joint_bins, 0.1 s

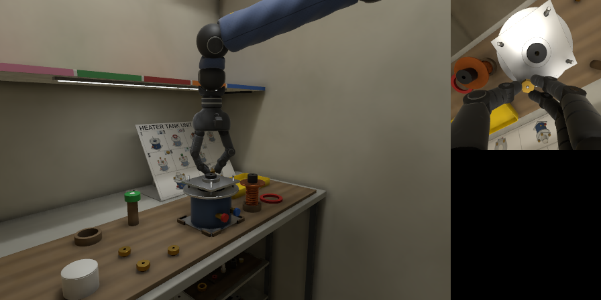R joints 110 26 -128 79 -65 22 87, 921 -244 155, 0 0 -100, 57 82 0, 13, tips 0 -18 175, 15 18 178, -15 16 177. Torso joints 724. Base. Camera 369 310 344, 66 -73 -17, -74 -67 1

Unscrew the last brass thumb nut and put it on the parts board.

131 126 122 129 134 132 90 0 128 128 128 128 128 128 128 128 128 128 128 128 128
